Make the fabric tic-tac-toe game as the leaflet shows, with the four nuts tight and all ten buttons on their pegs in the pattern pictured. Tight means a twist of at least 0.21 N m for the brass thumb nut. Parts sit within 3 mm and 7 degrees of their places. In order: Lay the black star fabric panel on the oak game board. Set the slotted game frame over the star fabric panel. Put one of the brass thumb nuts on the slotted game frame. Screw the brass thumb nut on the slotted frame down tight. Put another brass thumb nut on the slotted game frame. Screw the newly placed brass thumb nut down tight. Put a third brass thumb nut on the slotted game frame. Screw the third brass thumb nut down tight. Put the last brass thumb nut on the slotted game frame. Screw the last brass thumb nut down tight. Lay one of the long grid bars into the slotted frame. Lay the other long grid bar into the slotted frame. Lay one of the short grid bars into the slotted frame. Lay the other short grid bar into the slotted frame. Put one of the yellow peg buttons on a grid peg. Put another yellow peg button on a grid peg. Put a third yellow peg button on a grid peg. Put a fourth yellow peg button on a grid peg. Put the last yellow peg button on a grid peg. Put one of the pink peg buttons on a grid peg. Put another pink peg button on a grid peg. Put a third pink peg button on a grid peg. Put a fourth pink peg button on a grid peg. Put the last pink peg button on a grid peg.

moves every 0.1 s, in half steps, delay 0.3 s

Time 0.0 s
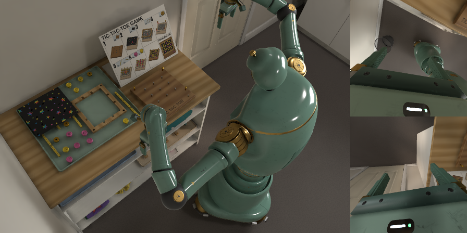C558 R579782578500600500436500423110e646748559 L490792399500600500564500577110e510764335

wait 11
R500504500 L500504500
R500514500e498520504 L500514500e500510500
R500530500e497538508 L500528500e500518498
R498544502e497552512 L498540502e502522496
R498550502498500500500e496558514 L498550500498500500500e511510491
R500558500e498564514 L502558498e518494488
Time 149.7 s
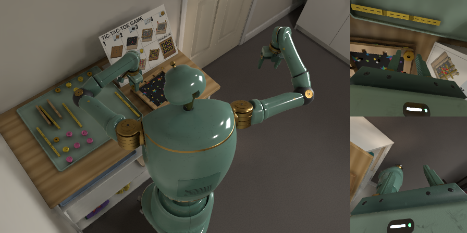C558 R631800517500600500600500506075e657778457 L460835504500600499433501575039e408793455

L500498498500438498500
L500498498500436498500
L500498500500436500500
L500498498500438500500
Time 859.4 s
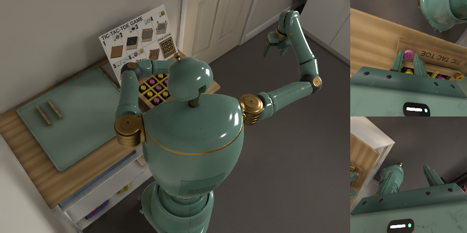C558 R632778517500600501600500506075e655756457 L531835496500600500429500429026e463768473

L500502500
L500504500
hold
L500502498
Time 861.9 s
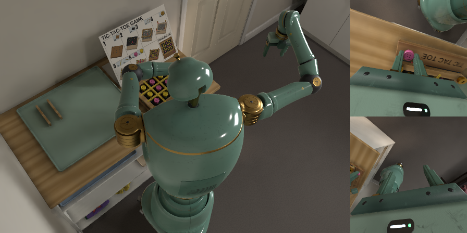C558 R631778517500600501600500506075e655756457 L531838496500600499429500429026e464770473

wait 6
L500500500
hold
hold
hold
L500500500500500500515
L500500500500500500510
hold
hold
hold
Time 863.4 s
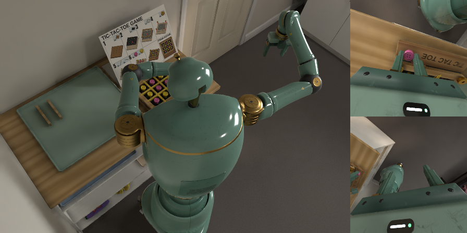C558 R632778517500600501600500506075e655756457 L531838496500600499429500429038e464770473

hold
L500490498
L498482498
L498474500
L500468500
L500462498
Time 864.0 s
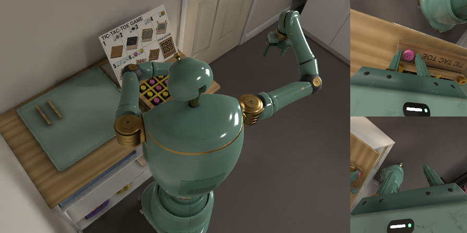C558 R632778517500600501600500506075e655756457 L531838496500600499429500429036e464770473

L498454498
L492442499
L484432502500500500507
L456440495
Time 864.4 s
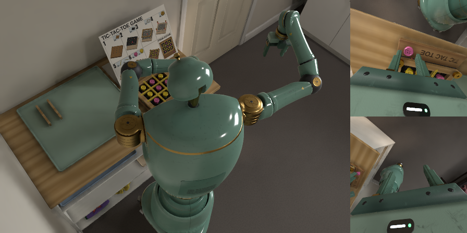C558 R632778517500600501600500506075e655756457 L531831496500600500429500429036e463765473

L429454488500500500508
L409470483
L404482481498500502506
L403484483
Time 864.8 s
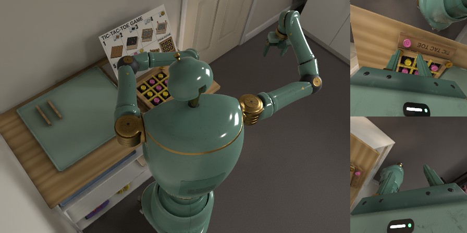C558 R632778517500600501600500506075e655756457 L527819496500600500429500429043e458757473

L403484483498500502506
L401486482
L399488482500500500506
L401488482
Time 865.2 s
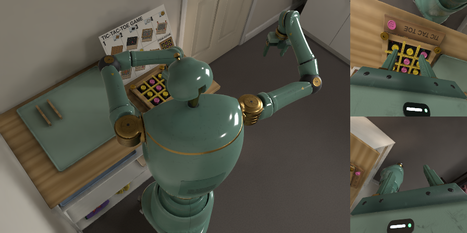C558 R632778517500600501600500506075e655756457 L507813492500600500429500429056e439753468

L403486483498500502507
L404488481498500502500
L404492477
L402494476
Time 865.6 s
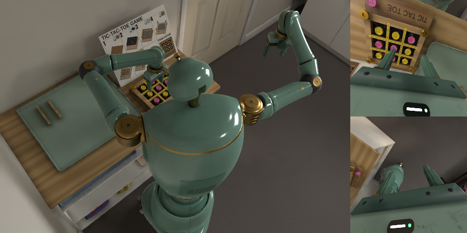C558 R631778517500600501600500506075e655756457 L487811489501600500429501429068e421752458

L404494477
L404492477
L407490473
L405488467
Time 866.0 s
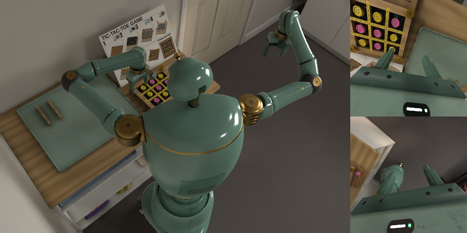C558 R631778517500600501600500506075e655756457 L467808484501600500429500429075e406752444

L403488465
L405492465
L409496467
L415498472
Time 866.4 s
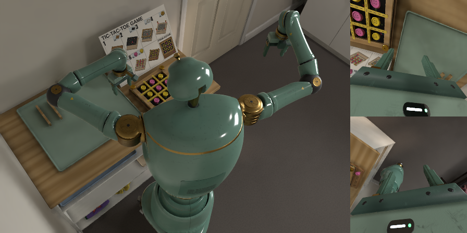C558 R632778517500600501600500506075e655756457 L447806478501600500429500429075e396753427

L424500475
L438500479
L452502482
L465502486
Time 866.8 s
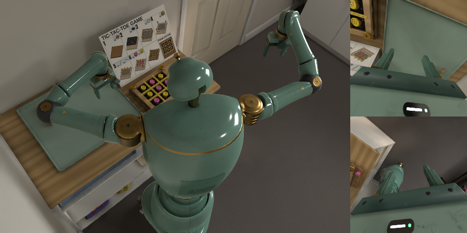C558 R631778517500600501600500506075e655756457 L428805472501600500429500429075e390755410

L477502489
L489500495
hold
hold
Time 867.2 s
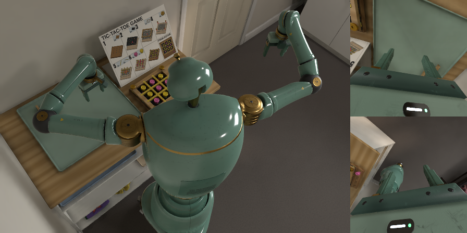C558 R631778517500600501600500506075e655756457 L418805468501600499429500429075e389757402

hold
hold
hold
hold
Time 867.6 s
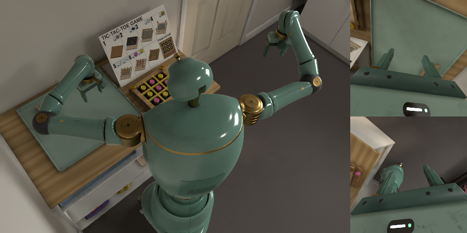C558 R632778517500600501600500506075e655756457 L416805467500600499429500429075e389757400

hold
hold
hold
hold
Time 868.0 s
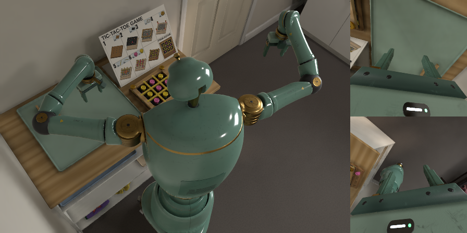C558 R631778517500600501600500506075e655756457 L416805467500600499429500429075e389757400

hold
hold
hold
hold
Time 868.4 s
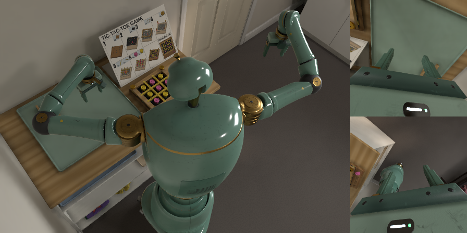C558 R631778517500600501600500506075e655756457 L416805467500600499429500429075e389757400

done
